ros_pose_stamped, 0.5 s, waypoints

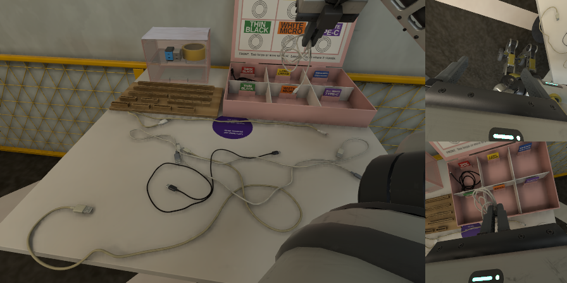R 355 -561 221, 37 -41 -84, -74 -68 1, 7. L 234 330 412, 0 0 -100, 0 -100 0, 110. Base. Head -40 42. Camera 104 -54 363, 57 -48 -67, -64 -77 0
right_pose: {position: {x: 0.3547, y: -0.5614, z: 0.2207}, orientation: {x: 0.878, y: -0.384, z: 0.260, w: 0.119}}
right_gripper: {position: 0.0070}
left_pose: {position: {x: 0.2335, y: 0.3298, z: 0.4121}, orientation: {x: 1.000, y: 0.001, z: 0.001, w: 0.001}}
left_gripper: {position: 0.1100}
base: {forward: 0.0000, left: 0.0000, turn_left: 0.000}
head: {pan: -0.696, tilt: 0.733}

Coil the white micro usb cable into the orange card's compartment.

right_pose: {position: {x: 0.3864, y: -0.5944, z: 0.1769}, orientation: {x: 0.878, y: -0.384, z: 0.261, w: 0.119}}
right_gripper: {position: 0.0000}
left_pose: {position: {x: 0.2334, y: 0.3299, z: 0.4123}, orientation: {x: 1.000, y: 0.001, z: 0.001, w: 0.001}}
base: {forward: 0.0000, left: 0.0000, turn_left: -0.001}
